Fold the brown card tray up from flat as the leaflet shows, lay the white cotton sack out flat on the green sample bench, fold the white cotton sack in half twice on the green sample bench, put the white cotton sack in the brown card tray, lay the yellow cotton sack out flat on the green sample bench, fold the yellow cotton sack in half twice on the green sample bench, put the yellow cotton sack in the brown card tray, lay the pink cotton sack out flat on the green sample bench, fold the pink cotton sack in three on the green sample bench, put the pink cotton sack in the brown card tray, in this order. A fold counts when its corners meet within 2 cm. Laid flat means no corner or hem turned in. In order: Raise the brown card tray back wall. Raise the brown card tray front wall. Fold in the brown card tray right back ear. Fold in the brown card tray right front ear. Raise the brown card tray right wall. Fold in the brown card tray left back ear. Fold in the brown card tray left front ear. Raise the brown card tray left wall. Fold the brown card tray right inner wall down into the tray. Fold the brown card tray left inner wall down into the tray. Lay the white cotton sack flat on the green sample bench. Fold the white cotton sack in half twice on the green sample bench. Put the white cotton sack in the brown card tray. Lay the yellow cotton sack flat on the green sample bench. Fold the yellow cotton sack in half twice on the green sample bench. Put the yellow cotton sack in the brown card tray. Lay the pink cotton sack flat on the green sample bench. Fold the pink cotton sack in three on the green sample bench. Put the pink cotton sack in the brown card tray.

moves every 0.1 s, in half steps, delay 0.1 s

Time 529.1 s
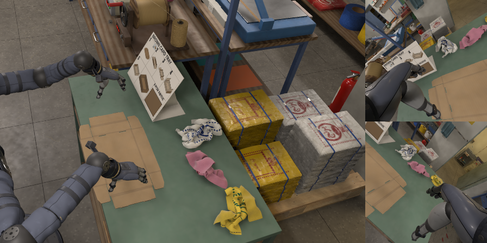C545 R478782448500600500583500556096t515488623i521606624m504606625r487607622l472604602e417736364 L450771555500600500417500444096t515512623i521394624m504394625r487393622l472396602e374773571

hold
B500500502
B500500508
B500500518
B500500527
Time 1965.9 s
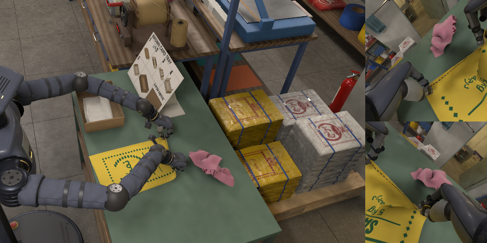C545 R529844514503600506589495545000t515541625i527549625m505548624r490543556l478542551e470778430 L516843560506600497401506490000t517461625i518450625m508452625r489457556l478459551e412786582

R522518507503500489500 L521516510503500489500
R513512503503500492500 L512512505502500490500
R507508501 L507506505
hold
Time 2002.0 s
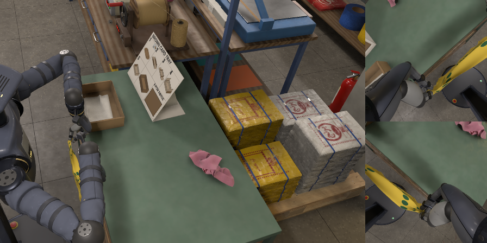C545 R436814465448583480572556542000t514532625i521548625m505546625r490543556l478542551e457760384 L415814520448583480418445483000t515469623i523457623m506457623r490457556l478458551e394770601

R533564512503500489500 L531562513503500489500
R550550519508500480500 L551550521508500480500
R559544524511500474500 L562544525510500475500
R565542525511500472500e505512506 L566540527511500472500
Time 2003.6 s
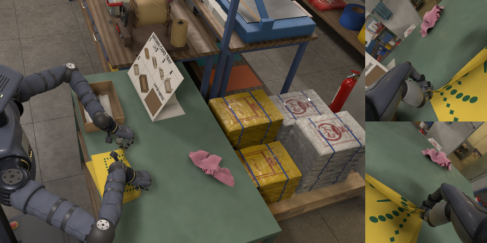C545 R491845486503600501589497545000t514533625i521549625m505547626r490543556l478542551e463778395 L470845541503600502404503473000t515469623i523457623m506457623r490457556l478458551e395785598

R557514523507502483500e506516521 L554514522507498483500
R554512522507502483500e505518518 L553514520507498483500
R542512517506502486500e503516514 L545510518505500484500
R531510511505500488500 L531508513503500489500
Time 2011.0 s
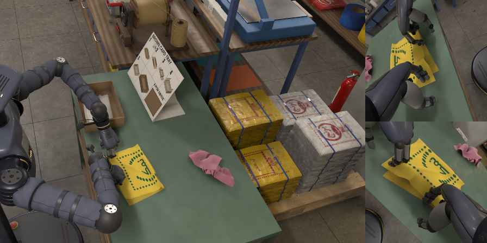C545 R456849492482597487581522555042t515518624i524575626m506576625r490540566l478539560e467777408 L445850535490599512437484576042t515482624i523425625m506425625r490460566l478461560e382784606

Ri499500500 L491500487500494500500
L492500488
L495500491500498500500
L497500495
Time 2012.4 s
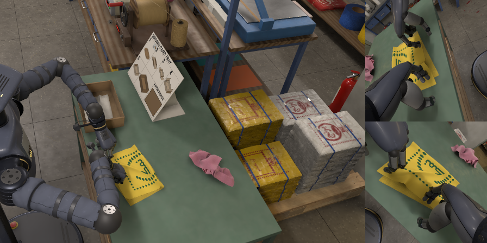C545 R458844490482597487581522555042t515518624i524576625m506576625r490540566l478539560e467774405 L442845530490599512434485574042t515482624i524425625m506425625r490460566l478461560e384784606

R561492444502500499500 L489498438
R547494460 L490500454
R522498482499500498500 L494500479
R505500497 L498500496
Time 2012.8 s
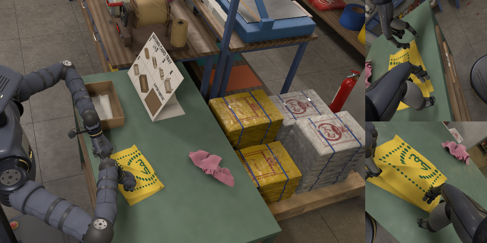C545 R470842479482598489581521555042t515518624i524576625m506576625r490540566l478539560e462772392 L440844518490599512433484573042t515482624i523425625m506425625r490460566l478461560e391785601

hold
R500500500
hold
hold
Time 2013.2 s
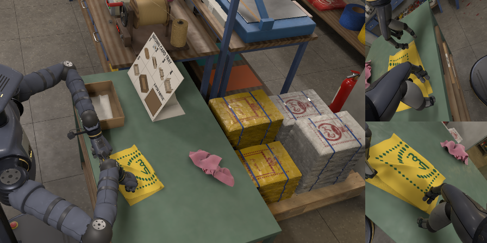C545 R471842479483598488581521555042t515518624i524576625m506576625r490540566l478539560e461772391 L439844517490599511433485573042t515482624i523425625m506425625r490460566l478461560e392785601

R500512500e501502502 L498510501
R500526500e502506504 L498522501501500502500
R503532501e502512504 L498526501
R502530499e501512502 L500522500500502500500
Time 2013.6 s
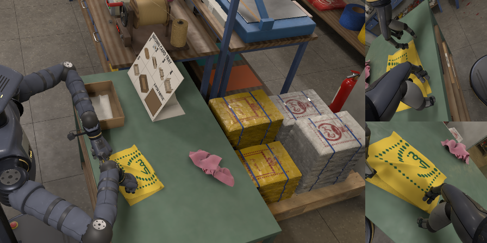C545 R471844478483598488581521555042t515518624i524576625m506576625r490540566l478539560e462772391 L439847517489599512433484573042t515482624i523425625m506425625r490460566l478461560e392786600

R500518500502500499500 L499514498
hold
L498500501
R500500500
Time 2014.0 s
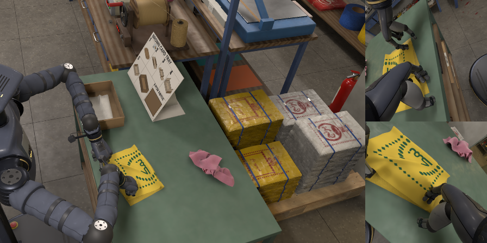C545 R472849478483598489581520555042t515518624i524576625m506576625r490540566l478539560e462774392 L439850517489599512434484573042t515482624i523425625m506425625r490460566l478461560e392788600

hold
Lm500500501
hold
R501500497500498500500
R504500494 Lm500499500
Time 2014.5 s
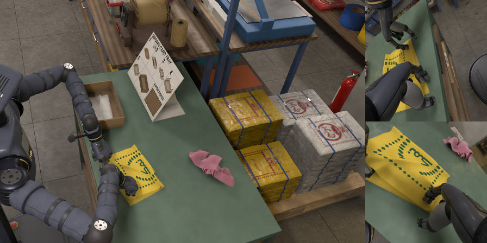C545 R472849478483598489581520555042t515518624i524576625m506576625r490540566l478539560e462774392 L439850517489599512434484573042t515482624i523425625m506425626r490460566l478461560e391787600

R506500490500496500500
R510500488500494500500
R509500487500494500500
R509498487500494500500
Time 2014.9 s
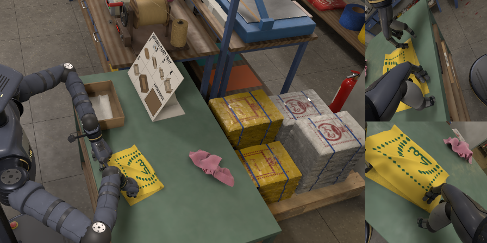C545 R473849476484598488579520558042t515518624i524576625m506576625r490540566l478539560e461774390 L439850517489599512434484573042t515482624i523425625m506425625r490460566l478461560e391787600

R509498487500492500500
R509500487500492500500
R507502487500494500500
R507500487500494500500
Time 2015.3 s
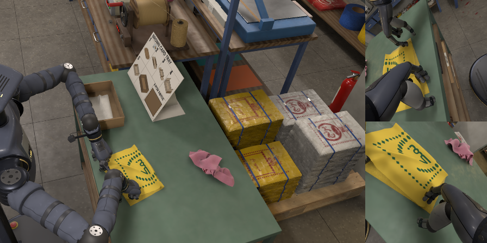C545 R475849474484598487576520562042t515518624i524576625m506576625r490540566l478539560e459773387 L439850517489599512434484573042t515482624i523425625m506425625r490460566l478461560e391787600

R508500489
R505500493500498500500
R503500496500498500500
hold
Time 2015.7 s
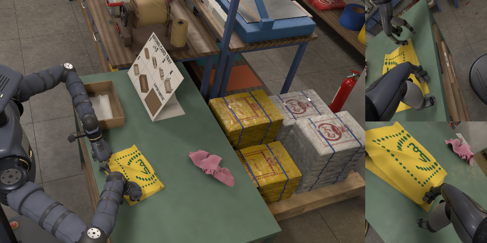C545 R476849471485598487574520564042t515518624i524576625m506576625r490540566l478539560e458773385 L439850517489599512434484573042t515482624i523425625m506425625r490460566l478461560e391788600

hold
R495486507500504500500
R489478517500508500500
R481488534500514500500
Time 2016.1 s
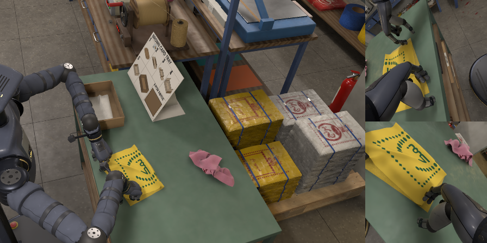C545 R476847472484598487575520563042t515518624i524576625m506576625r490540566l478539560e458773385 L439850517489599512434484573042t515482624i523425625m506425625r490460566l478461560e391788600

R477504543498518501500e526504547
R483514529498514501500e519504537
R494518510
R498512501
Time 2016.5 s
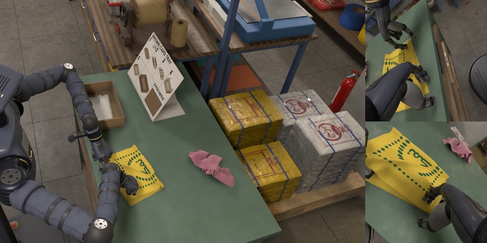C545 R472848479483598488581521555042t515518624i524576625m506576625r490540566l478539560e462773392 L439850518489599512434484573042t515482624i523425625m506425625r490460566l478461560e392788600

hold
hold
R500500500
hold
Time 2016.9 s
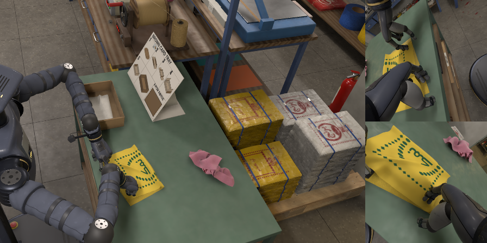C545 R472849479483598488581521555042t515518624i524576625m506576625r490540566l478539560e462774393 L439850517489599512434484573042t515482624i523425625m506425625r490460566l478461560e392788600

hold
R501500497500498500500
R504500494500496500500
R506500490500496500500 Lm501499501
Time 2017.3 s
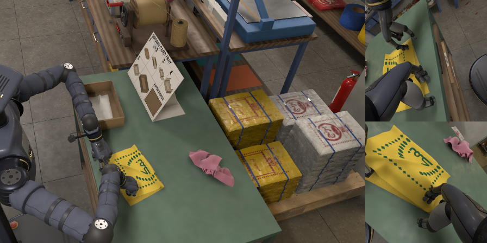C545 R472849478483598488580521556042t515518624i524576625m507576625r490540566l478539560e462774392 L439850517489599512434484573042t515482624i523425625m506425625r490460566l478461560e391788600

R508500489501494502500
R510500488501494502500
R510500488502494499500
R509500487500494500500
